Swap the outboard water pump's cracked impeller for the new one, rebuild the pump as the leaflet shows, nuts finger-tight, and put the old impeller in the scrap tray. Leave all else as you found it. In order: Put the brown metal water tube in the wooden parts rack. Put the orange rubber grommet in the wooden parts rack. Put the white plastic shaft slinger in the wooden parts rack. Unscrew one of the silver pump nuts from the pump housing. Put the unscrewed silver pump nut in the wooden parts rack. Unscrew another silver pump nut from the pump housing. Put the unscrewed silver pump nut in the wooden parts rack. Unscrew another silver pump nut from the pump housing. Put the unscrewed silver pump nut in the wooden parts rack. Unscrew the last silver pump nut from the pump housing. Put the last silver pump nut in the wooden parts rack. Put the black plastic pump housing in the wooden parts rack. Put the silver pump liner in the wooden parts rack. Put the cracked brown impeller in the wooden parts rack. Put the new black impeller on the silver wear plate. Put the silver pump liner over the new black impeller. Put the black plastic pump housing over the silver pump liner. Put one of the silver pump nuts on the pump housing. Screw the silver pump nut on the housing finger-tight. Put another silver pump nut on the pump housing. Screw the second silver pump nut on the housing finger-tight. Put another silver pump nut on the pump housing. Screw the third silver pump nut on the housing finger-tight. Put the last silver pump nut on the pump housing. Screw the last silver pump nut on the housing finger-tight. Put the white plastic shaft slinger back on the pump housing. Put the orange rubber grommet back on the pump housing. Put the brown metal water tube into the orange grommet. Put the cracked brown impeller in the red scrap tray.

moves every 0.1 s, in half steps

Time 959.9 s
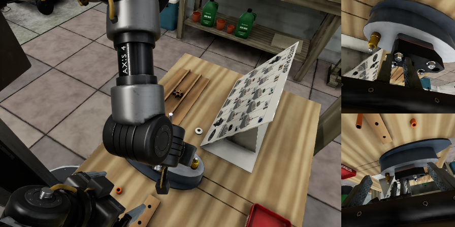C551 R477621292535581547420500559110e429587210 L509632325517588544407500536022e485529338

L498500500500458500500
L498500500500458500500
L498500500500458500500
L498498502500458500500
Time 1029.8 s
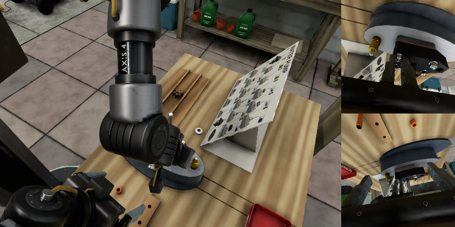C551 R477621292535581547420500559110e427586210 L509633325523589540413500549013e486528339

hold
L500500502500498500500
L500498500500484500500
L500498500500468500500
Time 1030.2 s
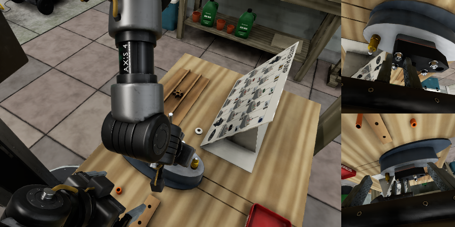C551 R477621292535581547420500559110e427586210 L509633326521588542411500546022e486528339

L500500500500460498500
L498500502500458500500
L496500501500458500500
L496500501500458500500
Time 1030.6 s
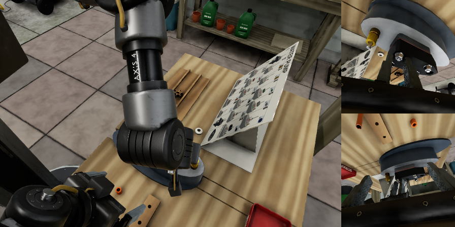C551 R477621292535581547420500559110e427586210 L509633326508588546402500518022e486532338

L496500499500458500500
L498500500500458500500
L498500500500458500500
L498500500500458500500
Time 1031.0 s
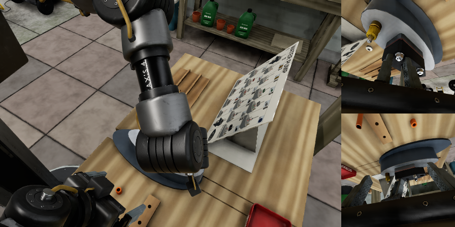C551 R477621292535581547420500559110e427586210 L508633326494588546401500488022e486537337

L498500500500458500500e495514493
L498500500500458500500
L498502500500458500500e497512495
L498502500500456500500
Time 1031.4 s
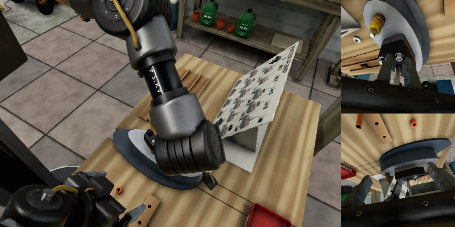C551 R477621292535581547420500559110e426586210 L508633326481588543409500459022e486540336

L500500500500458500500e502504502
L498502500500458500500
L500498498500458500500e506500511
L498498498500458500500
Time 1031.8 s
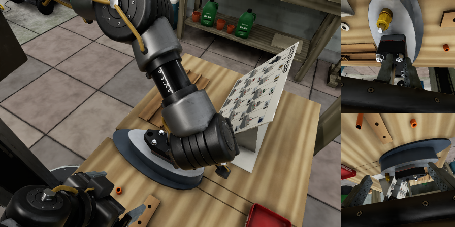C551 R477621292535581547420500559110e427586210 L508633325469588535425500434022e486541337

L498498500500458500500e511502520
L498500498500458500500
L500500498500458500500e516500531
L498502498500458500500
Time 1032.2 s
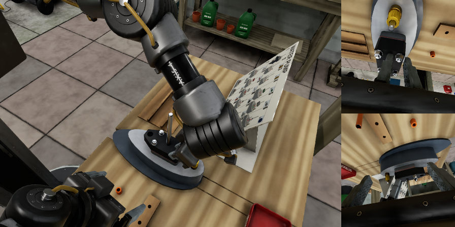C551 R477621292535581547420500559110e426586210 L508633325460588525448500415022e489542342

L500498500500458500500
L500496500500458500500
L498500500500458500500e523496550
L498500500500458500500
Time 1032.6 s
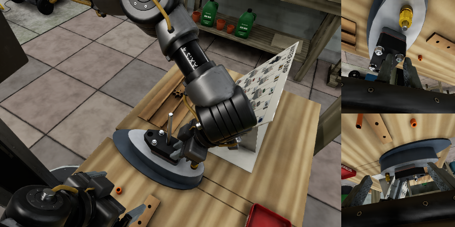C551 R477621292535581547420500559110e427586210 L507633324455588512475500403022e493542351

L498500498500458500500
L500502498498462500500
L502500498498474500500
hold
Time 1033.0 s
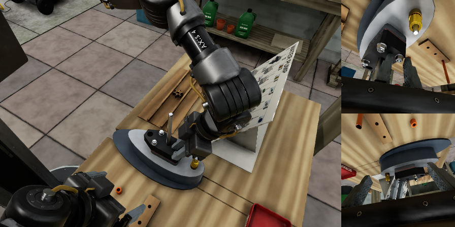C551 R477621292535581547420500559110e427586210 L508633324453588500500500400022e497543362

hold
hold
hold
L500500500500500500478
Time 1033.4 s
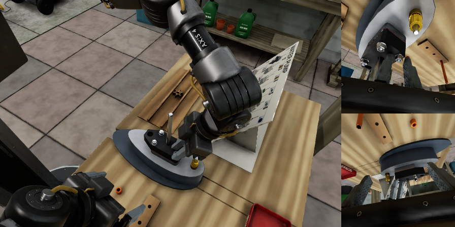C551 R477621292535581547420500559110e427586210 L507633324453588499501500400022e497543362

hold
hold
hold
hold
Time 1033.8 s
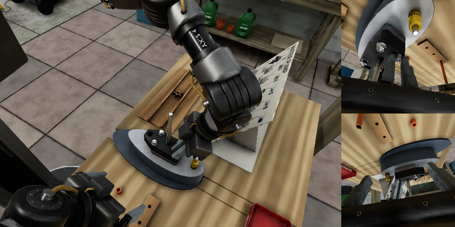C551 R477621292535581547420500559110e427586210 L508633324453588499501500400012e497543362

hold
L497500504500508500500
L497500506500522500500
L499500506500534500500
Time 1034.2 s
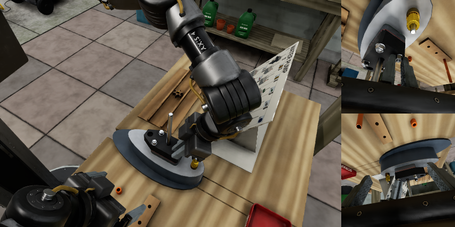C551 R477621292535581547420500559110e427586210 L508633324453588503492499400012e496543360

L499500506502538500500
L499500506502538500500
L499500506502538500500
L499500506500538500500
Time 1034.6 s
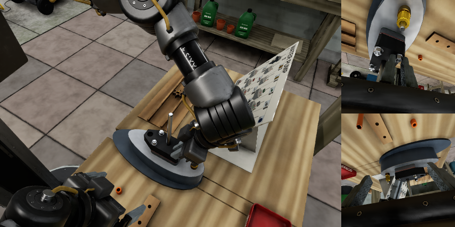C551 R477621292535581547420500559110e427586210 L508633324456588515467500406012e492542349

L499500506500538500500
L499500506500532500500
L499500506502518500500
hold
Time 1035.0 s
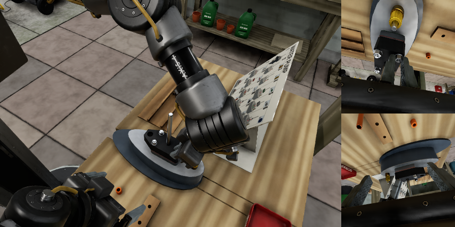C551 R477621292535581547420500559110e427586210 L508633324459588522452500412012e490540344

hold
L499500506500512500500
L499500506500520500500
L499500506500518500500
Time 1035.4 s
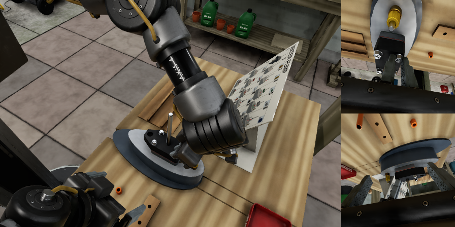C551 R477621292535581547420500559110e427586210 L508633324461588525446500416013e489540343

hold
hold
L499500506502504500514
L499500506502502500510
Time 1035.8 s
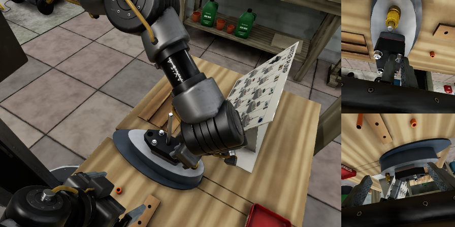C551 R477621292535581547420500559110e427586210 L508633325461588526444500417018e489540342

L499500506500502500500
hold
hold
hold
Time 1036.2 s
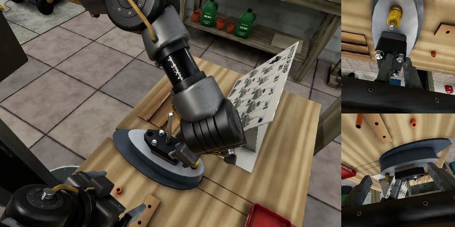C551 R477621292535581547420500559110e427586210 L508633325461588526444500417022e489540342

hold
hold
L504484499
L509470497500498500500
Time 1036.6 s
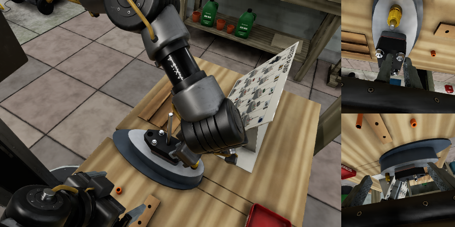C551 R477621292535581547420500559110e427586210 L508631325461588526443500417022e489539342

L510464500500486498500
L511470506499474496500
L514478512499466494500
L516486517497462495500
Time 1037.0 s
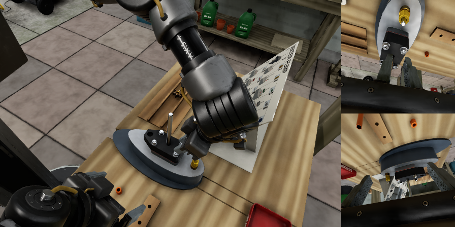C551 R477621292535581547420500559110e427586210 L511626326460590519460501409022e491535347

L515490519499460496500
L515490519498460498500
L515492519498460498500
L515494521498460500500
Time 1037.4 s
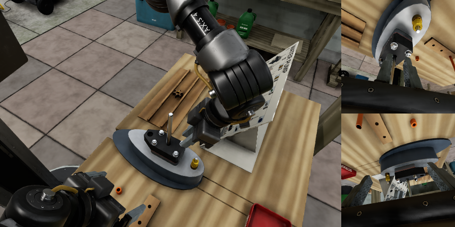C551 R477621292535581547420500559110e427586210 L514624330458591506487500401022e496534360

L517496523498460502500
L519496523498460502500
L517494523499460504500
L515492521499462506500e507496548
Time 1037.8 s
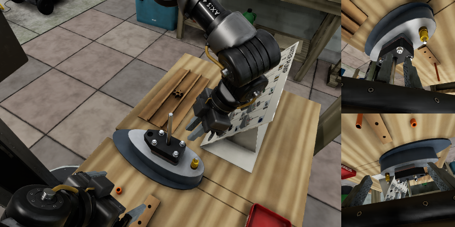C551 R477621292535581547420500559110e427586210 L518623334457590493515499401022e499536371

L515492519499462506500
L517494521499464506505
L514498528499476504500
L513500536500488502500
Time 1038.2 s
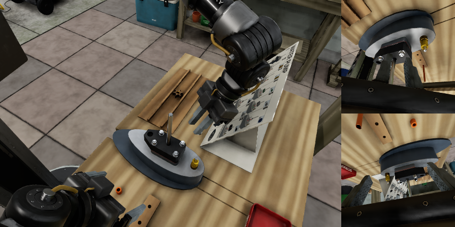C551 R477621292535581547420500559110e427586210 L521622339456588484535500406027e500536380

L510502538502488498500
L509504534505480493500
L505504531507470491500
L506504527507466491500
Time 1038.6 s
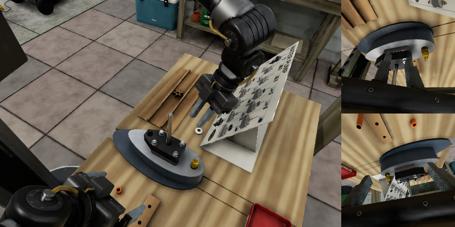C551 R477621292535581547420500559110e427586210 L523623346463591480550502413027e500537391

L508504528505464491500
L510504526506464489500
L510502524503462490500
L509502522503464492500
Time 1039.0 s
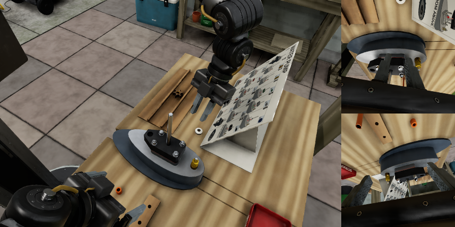C551 R477621292535581547420500559110e427586210 L525624351475594475570500429027e498539406

L506502515501478494500
hold
L500500500500498500500
L500500498
